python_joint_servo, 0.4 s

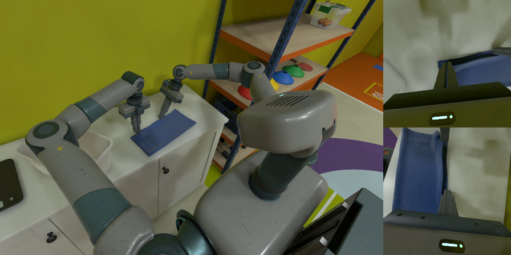R joints 97 38 -107 82 -60 62 -60, 686 -169 18, -3 44 -90, 100 8 1, 0. L joints 90 13 -87 84 88 -93 79, 642 -1 47, 1 0 -100, 14 -99 0, 4. Torso joints 576. Camera 22 284 739, 49 -52 -70, -63 -77 13
right.servo_j([1.685, 0.668, -1.873, 1.437, -1.054, 1.088, -1.044])
right.gripper.move(0.000)
left.servo_j([1.565, 0.232, -1.513, 1.471, 1.544, -1.624, 1.376])
left.gripper.move(0.004)
torso.move(0.576)

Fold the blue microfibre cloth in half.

right.servo_j([1.682, 0.667, -1.876, 1.436, -1.057, 1.088, -1.043])
left.servo_j([1.570, 0.236, -1.508, 1.489, 1.553, -1.633, 1.391])
left.gripper.move(0.007)
